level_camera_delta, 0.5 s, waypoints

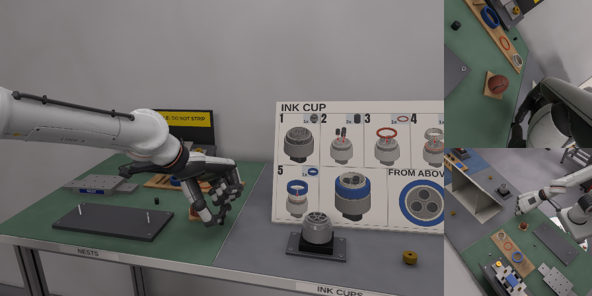R -21 443 759, 38 90 -20, 47 0 88, 0, tips 24 51 154, 26 77 157, 9 61 95, -14 58 84, -30 57 76. Camera 1350, -2 33 94, 100 6 0

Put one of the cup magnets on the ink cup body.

R501497500500500500500t501506498i501494497m500503494r499503495l500501496
